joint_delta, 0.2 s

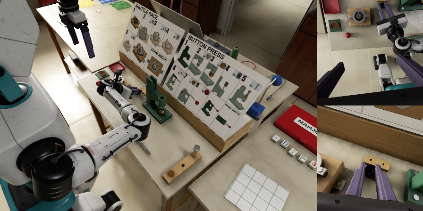R joints 69 -5 -95 79 19 -76 87, 570 132 28, 76 12 -64, 16 -99 0, 23. L joints -23 140 50 102 137 -92 45, 379 225 343, 0 0 -100, 0 -100 0, 128. Torso joints 306. Base. Camera 107 -556 833, 44 49 -75, 74 -67 0

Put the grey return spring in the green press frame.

R508502510518507482495496 B500500500
